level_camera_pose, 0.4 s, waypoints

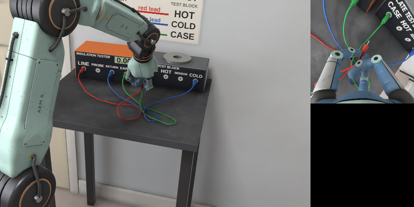R -15 496 1071, 1 87 49, 100 -1 -2, 12, tips 0 -10 140, -18 -10 95, -1 11 143. Camera 1366, 3 47 88, 100 -6 0
R496624518501587549600499498012t500500500i500500500m500500500

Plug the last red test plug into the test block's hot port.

R513627533508587549599499485000t500512493i500500501m507479490
